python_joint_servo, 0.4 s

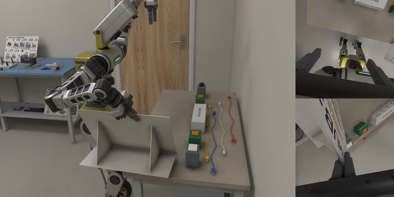R joints 131 110 -109 96 -71 83 2, 359 -513 272, 53 39 -75, 6 87 49, 3. L joints 169 28 -123 80 -27 115 -134, 296 171 584, 0 0 -100, 0 -100 0, 110. Torso joints 457. Base. Camera 663 -1581 806, -22 90 -37, 98 22 -4
right.servo_j([2.286, 1.921, -1.902, 1.670, -1.239, 1.447, 0.030])
right.gripper.move(0.003)
left.servo_j([2.945, 0.491, -2.140, 1.399, -0.475, 2.011, -2.335])
left.gripper.move(0.110)
torso.move(0.457)
base.move(0.000, 0.000, 0.000)

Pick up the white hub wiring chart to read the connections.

right.servo_j([2.256, 2.034, -1.812, 1.810, -1.463, 1.359, 0.418])
right.gripper.move(0.000)
left.servo_j([2.946, 0.493, -2.140, 1.400, -0.475, 2.012, -2.336])
